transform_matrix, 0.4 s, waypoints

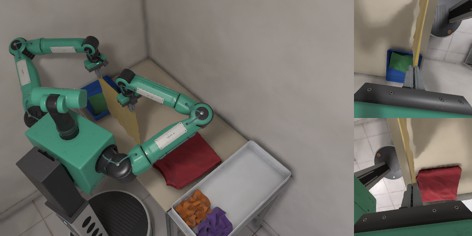R 372 -61 416, 0 0 -100, 95 -31 0, 2. L 468 238 413, 0 0 -100, -95 31 0, 2. Base. Camera -297 -754 1543, 52 33 -79, 53 -85 0
right matrix: 0.310 0.951 -0.003 0.372 0.951 -0.310 -0.002 -0.061 -0.003 -0.002 -1.000 0.416; gripper: 0.002
left matrix: -0.307 -0.952 0.001 0.468 -0.952 0.307 -0.005 0.238 0.004 -0.003 -1.000 0.413; gripper: 0.002
base: 0.000 0.000 0.000

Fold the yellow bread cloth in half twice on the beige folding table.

right matrix: 0.310 0.951 -0.003 0.372 0.951 -0.310 -0.005 -0.061 -0.005 -0.002 -1.000 0.415; gripper: 0.005
left matrix: -0.305 -0.952 0.002 0.468 -0.952 0.305 -0.002 0.237 0.002 -0.002 -1.000 0.413; gripper: 0.000
